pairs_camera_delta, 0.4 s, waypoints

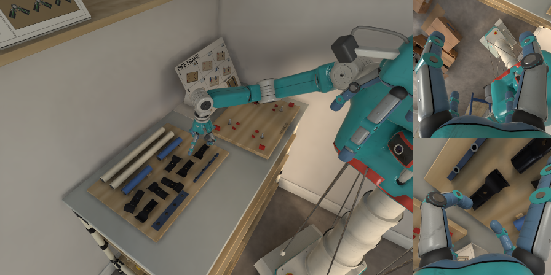R -17 17 1049, 0 71 70, -85 -37 38, 40, tips 0 -27 111, 97 0 108, 0 27 111, -95 0 110. L 236 -6 328, 0 71 70, -51 -60 62, 126, tips 0 73 123, 73 0 123, 0 -73 123, -73 0 123. Base. Camera 1616, 0 -72 -70

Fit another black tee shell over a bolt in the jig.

R: position x=-1 y=+42 z=+33 rotation rx=+0.1 ry=+0.7 rz=+1.1 grip=-1 thumb thumb_x=+0 thumb_y=+0 thumb_z=+0 index index_x=+0 index_y=+0 index_z=+0 middle middle_x=+0 middle_y=+0 middle_z=+0 ring ring_x=-3 ring_y=+0 ring_z=-3 | L: position x=+1 y=-1 z=+0 | base forward=+0 left=+0 turn_left=+0.0
